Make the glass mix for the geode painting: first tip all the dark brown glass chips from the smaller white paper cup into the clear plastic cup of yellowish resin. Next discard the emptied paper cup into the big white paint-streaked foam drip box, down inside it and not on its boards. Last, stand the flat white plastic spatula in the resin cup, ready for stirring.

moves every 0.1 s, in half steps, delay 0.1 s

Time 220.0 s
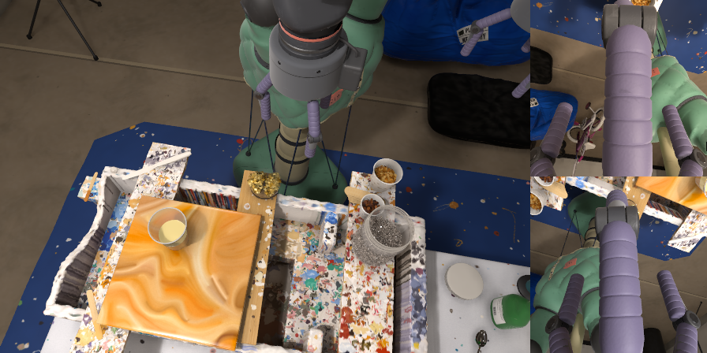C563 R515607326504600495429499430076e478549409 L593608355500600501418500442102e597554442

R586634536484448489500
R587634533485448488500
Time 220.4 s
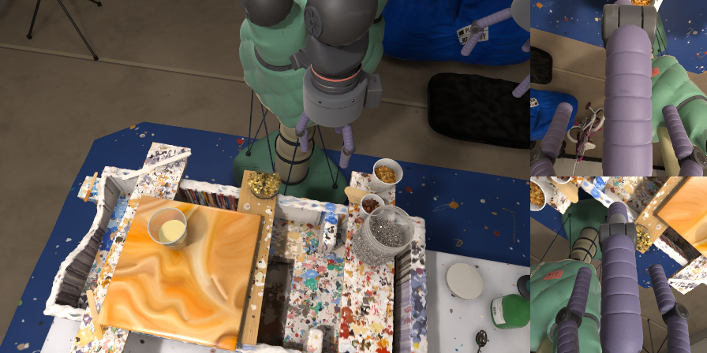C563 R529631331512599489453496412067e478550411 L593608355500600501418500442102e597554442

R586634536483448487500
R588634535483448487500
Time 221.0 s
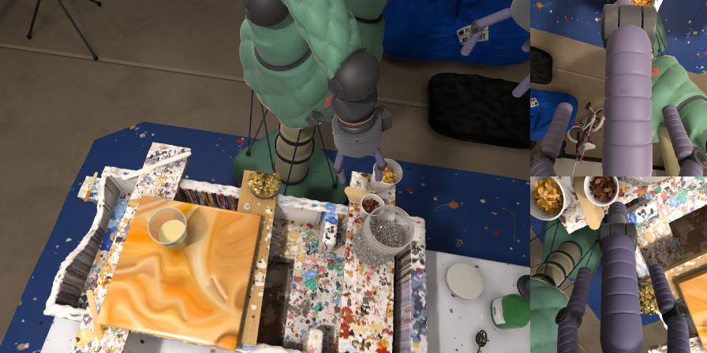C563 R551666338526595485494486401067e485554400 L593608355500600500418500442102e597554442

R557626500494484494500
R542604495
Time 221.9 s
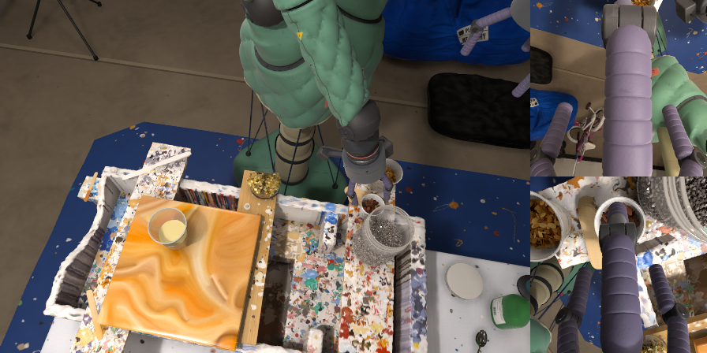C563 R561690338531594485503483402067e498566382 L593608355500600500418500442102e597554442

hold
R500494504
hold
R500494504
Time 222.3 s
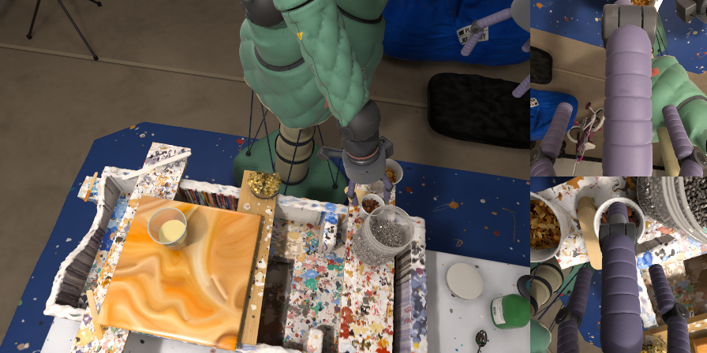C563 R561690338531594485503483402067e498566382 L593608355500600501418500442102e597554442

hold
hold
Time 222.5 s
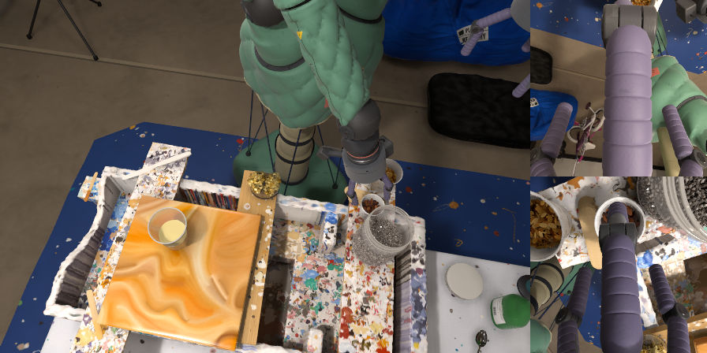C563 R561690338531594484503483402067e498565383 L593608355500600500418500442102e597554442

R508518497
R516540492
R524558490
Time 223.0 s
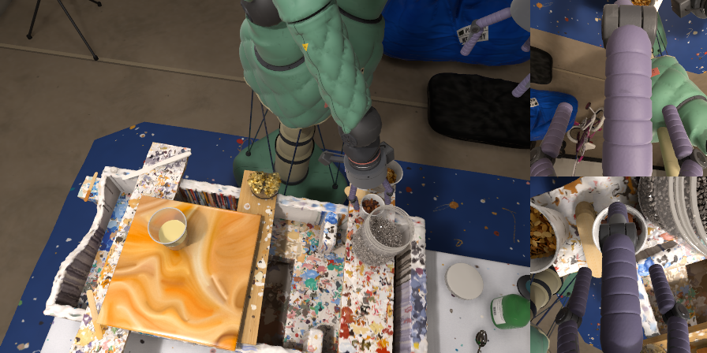C563 R563695336531594485503483402067e501569379 L593608355500600500418500442102e597554442

R517550494
R511532498
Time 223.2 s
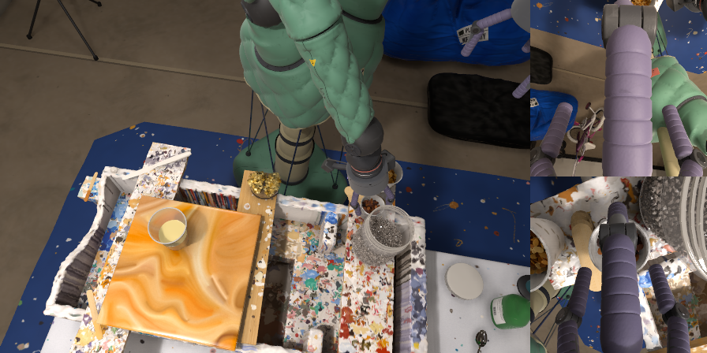C563 R565701335531594485503483401067e504573376 L594608355500600501418500442102e597554442

hold
hold
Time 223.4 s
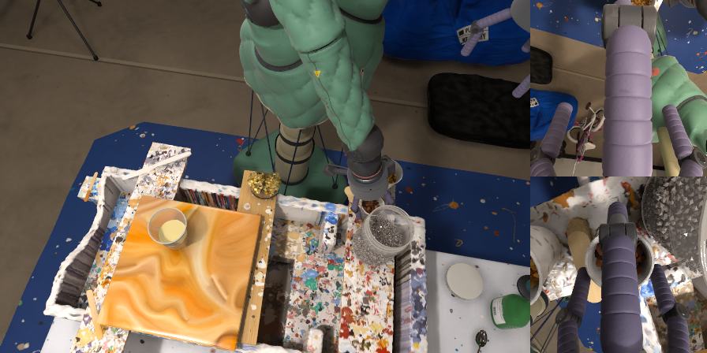C563 R566704335531594485503483401067e505576374 L593608355500600500418500442102e597554442

R500496504500500500480
hold
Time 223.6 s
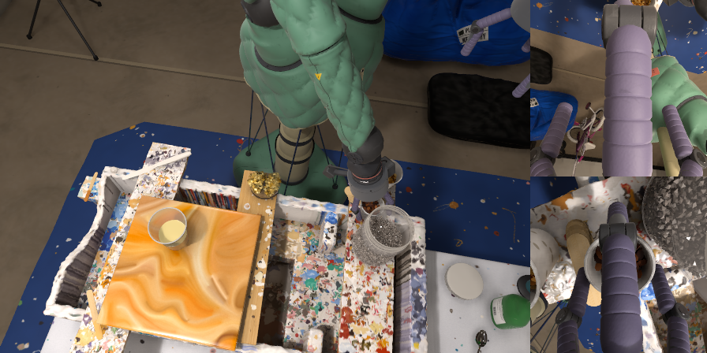C563 R566705334531594485503483402067e506577374 L593608355500600500418500442102e597554442

R502498503
hold
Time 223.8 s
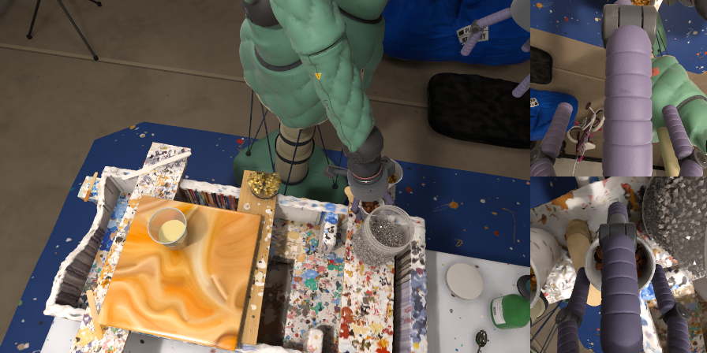C563 R566705335531594485503483401066e506577374 L593608355500600500418500442102e597554442

hold
hold
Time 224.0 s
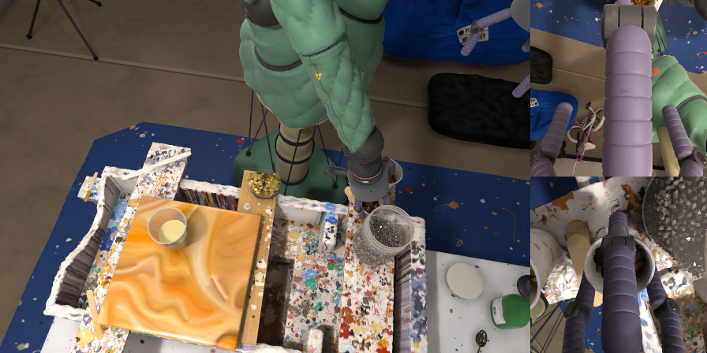C563 R567705334531594485503483401050e506577374 L593608355500600500418500442102e597554442

hold
R499498503500500500496
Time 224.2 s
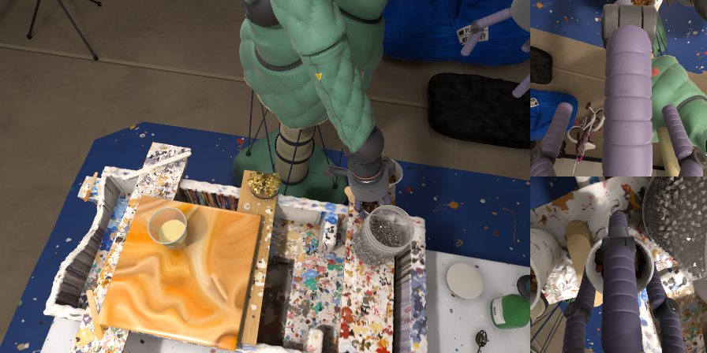C563 R567705334531594485503483402049e506577374 L593608355500600500418500442102e597554442

hold
hold
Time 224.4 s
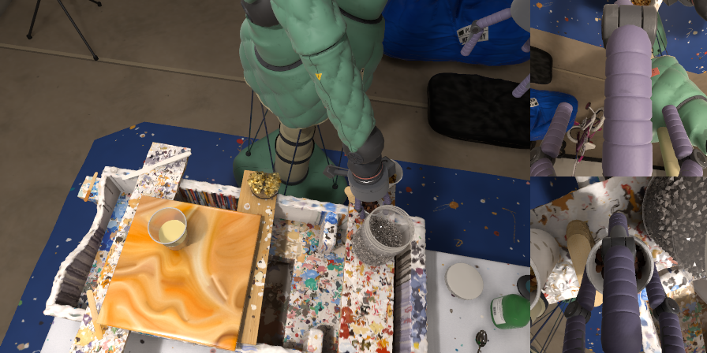C563 R567705334531594485503483401049e506577374 L593608355500600501418500442102e597554442

hold
hold
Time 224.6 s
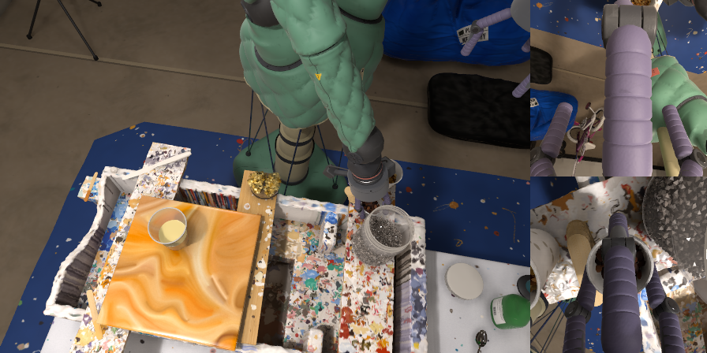C563 R567705334531594485503483401049e506577374 L593608355500600500418500442102e597554442

hold
R500486504
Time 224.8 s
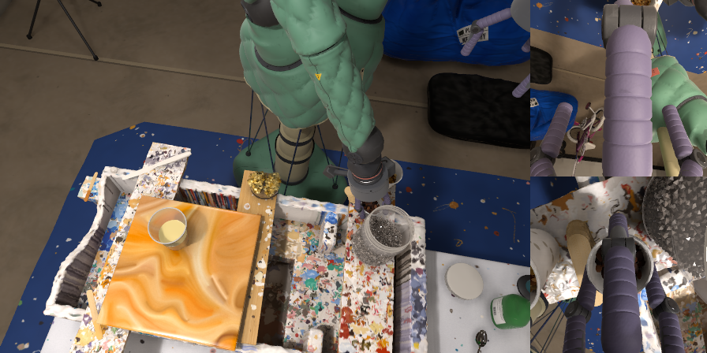C563 R567705334531594485503483401048e506577374 L593608355500600500418500442102e597554442

R500472504
R501452502
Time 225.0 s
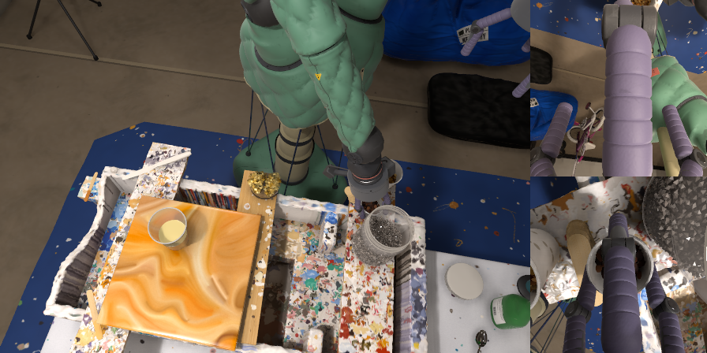C563 R566705335531594485503483401048e506577374 L593608355500600501418500442102e597554442

R501436502
R501424502
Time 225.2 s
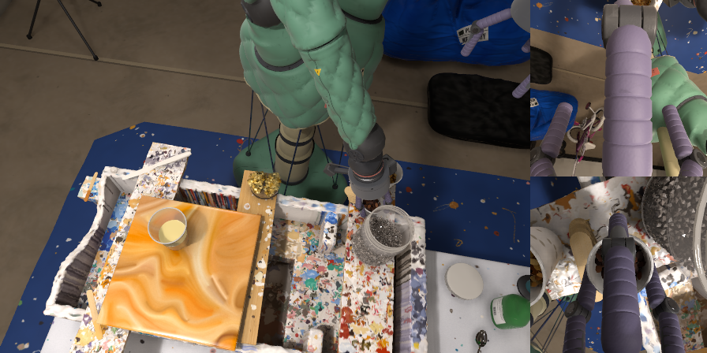C563 R566702335531594485503483401048e505574375 L593608355500600501418500442102e597554442

R500418504
R500424504
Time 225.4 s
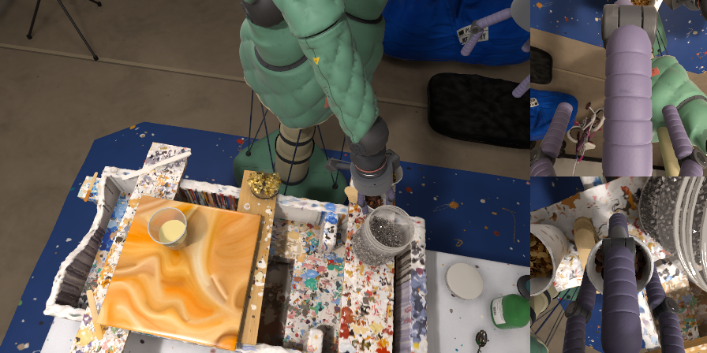C563 R566696334531594485503483401048e503571377 L593608355500600501418500442102e597554442

R500440504
R501462502
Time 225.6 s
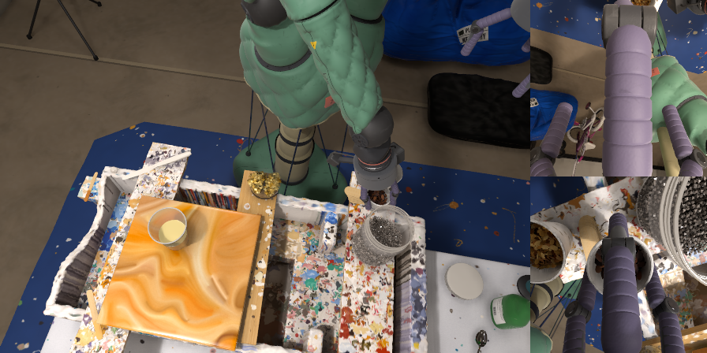C563 R566689335531594485503483402048e501567380 L593608355500600501418500442102e597554442

hold
hold
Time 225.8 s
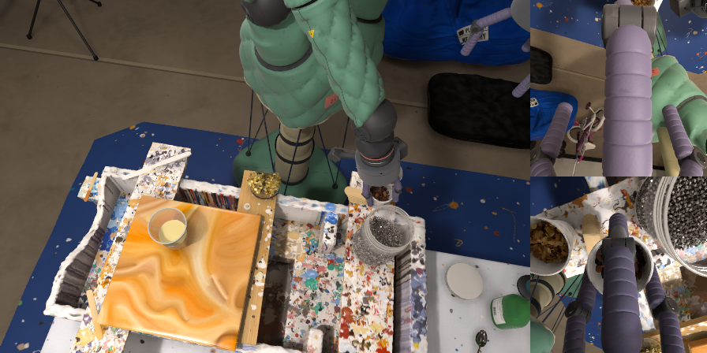C563 R566686335531594485503483402048e500565382 L593608355500600501418500442102e597554442

hold
hold
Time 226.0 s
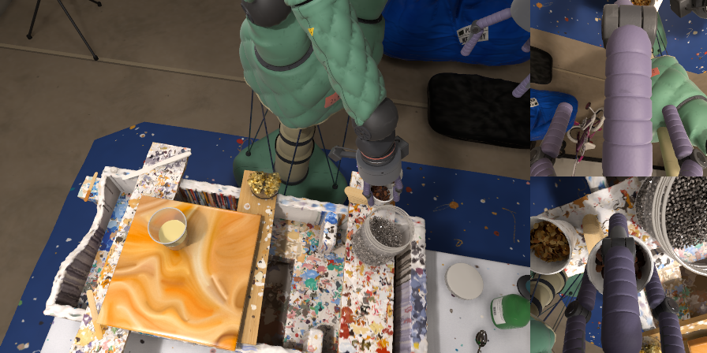C563 R566685335531594485503483401048e500564382 L593608355500600501418500442102e597554442

R474488500498504501500
R442476494499510503500
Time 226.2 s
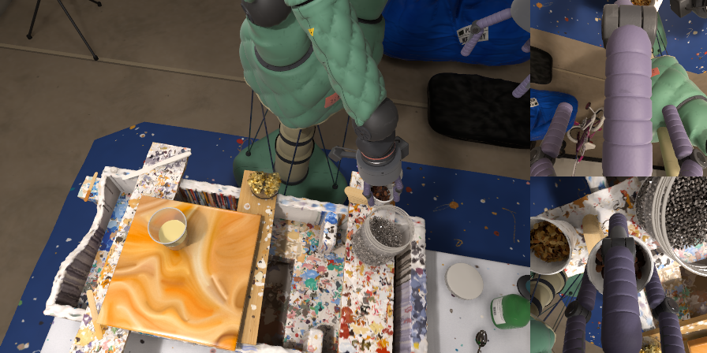C563 R566685334531594485503483401048e500565382 L593608355500600501418500442102e597554442

R400466487500516504500
R372460483500522507500
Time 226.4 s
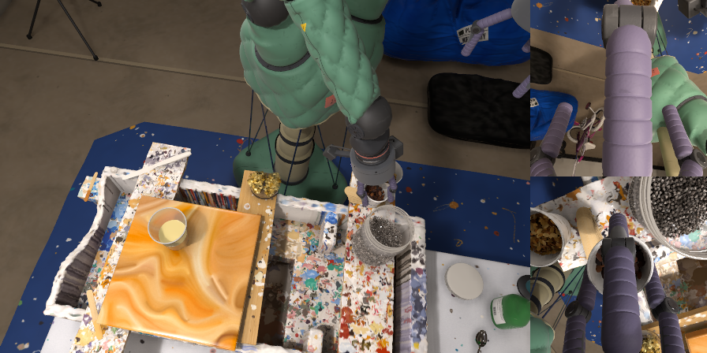C563 R561683334530594483500483402048e498564384 L594608355500600501418500442102e597554442

R354462481497524514500
R345466479494526518500
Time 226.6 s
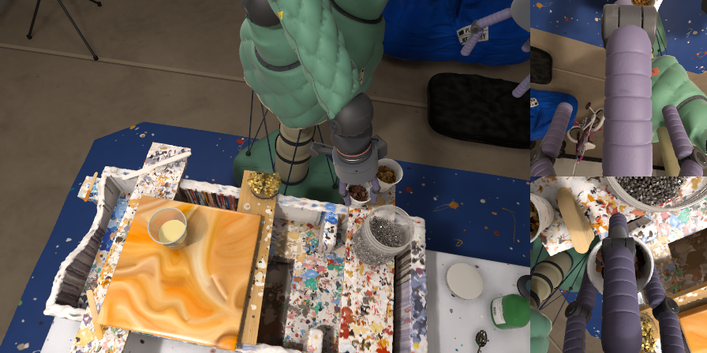C563 R550680332527595482494483402048e492561387 L593608355500600501418500442102e597554442

R342470478492526521500
R341470479493528523500
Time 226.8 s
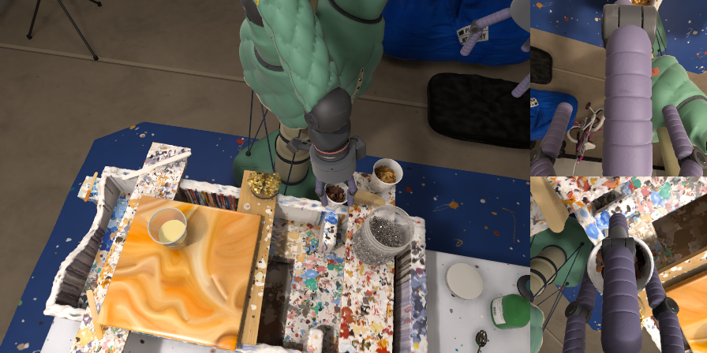C563 R537678330521595478488481403048e487559392 L593608355500600501418500442102e597554442

R341470479492528524500
R338470479492528524500
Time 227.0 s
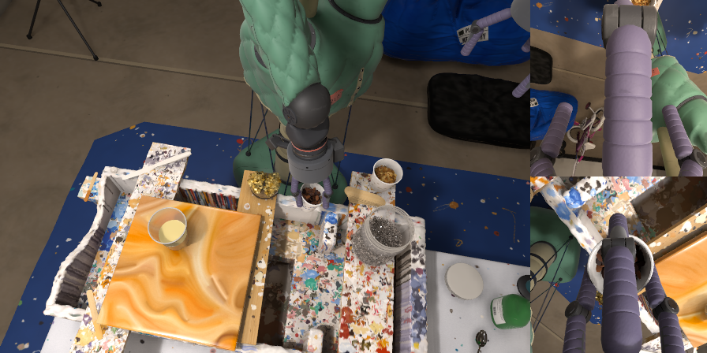C563 R523675328513596475482478404048e483558397 L593608355500600501418500442102e597554442

R340472478492526524500
R338472479493526526500
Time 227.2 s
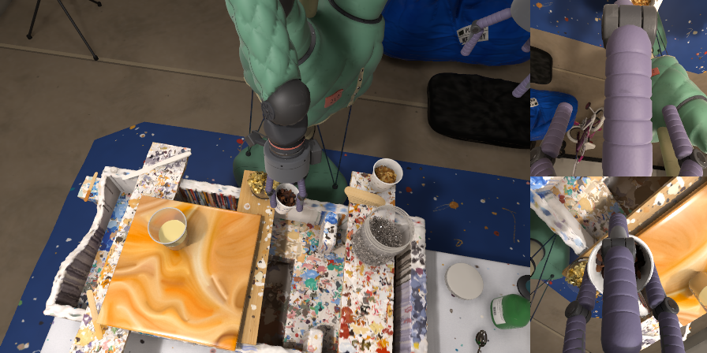C563 R510673326505596472476474407048e480556402 L593608355500600501418500442102e597554442

R340470478493528526500
R339470480493528526500
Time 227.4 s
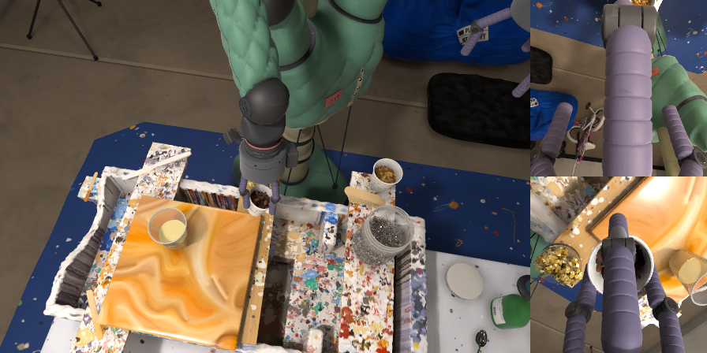C563 R496672324496595470471470409048e479556404 L593608355500600500418500442102e597554442

R339470480492528524500
R339470480492526524500
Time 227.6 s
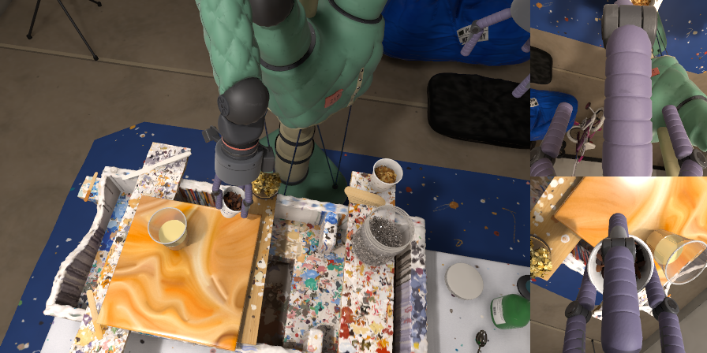C563 R483669322487594469466466412048e478555406 L593608355500600500418500442102e597554442

R341474479491528531500
R346480480494526539500
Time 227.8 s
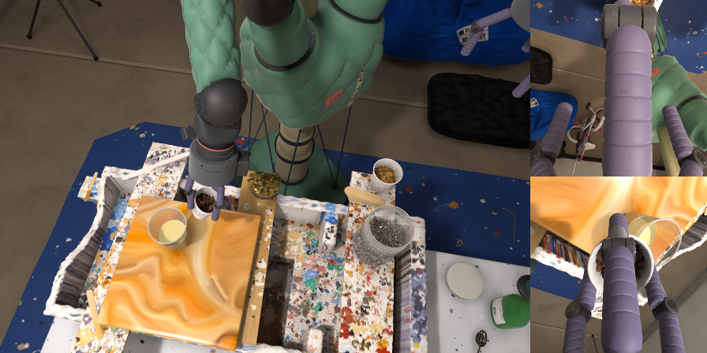C563 R473668320481593468462463415048e477555407 L593608355500600500418500442102e597554442

R371494486495524553500
R396506492496522561500
